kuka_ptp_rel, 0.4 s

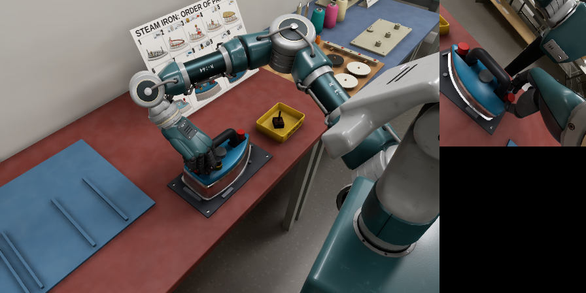R joints 111 30 -110 90 -43 104 52, 442 -90 103, 0 0 -100, -100 -9 -1, 25, tips 15 27 124, 24 67 125, 7 67 125, -10 40 66, -21 39 59. Torso joints 559. Base. Camera 113 308 707, 38 -57 -72, -83 -56 0

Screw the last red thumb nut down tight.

PTP_REL {A1 -0.07, A2 -0.10, A3 0.16, A4 0.07, A5 -0.24, A6 0.28, A7 -0.72}
GRIP(19.4)
SET_thumb({thumb_x -0.3, thumb_y 4.1, thumb_z 0.0})
SET_index({index_x 0.0, index_y -4.1, index_z 0.0})
SET_middle({middle_x -0.1, middle_y -5.6, middle_z 0.0})
